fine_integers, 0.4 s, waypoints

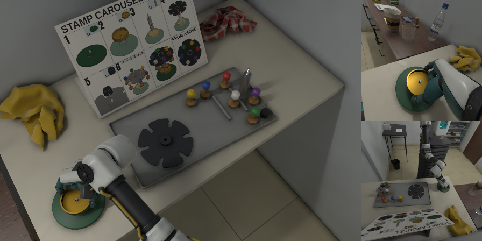R 503 -112 34, -15 31 -94, 89 45 0, 50, tips 15 3 125, 15 91 126, 6 44 63, -10 43 56, -22 42 51. Base. Camera 127 -98 885, 36 -38 -85, -71 -70 2
50329,-11169,3446,-14836,-24123,-2623,4986,1510,288,12455,1537,9100,12564,601,4447,6298,-982,4276,5580,-2193,4202,5053,0,0,0

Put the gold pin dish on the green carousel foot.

50282,-11196,3479,-14837,-24127,-2606,4959,1567,185,12442,1531,9221,12615,601,4403,6301,-996,4213,5612,-2141,4161,5078,-6,-6,3
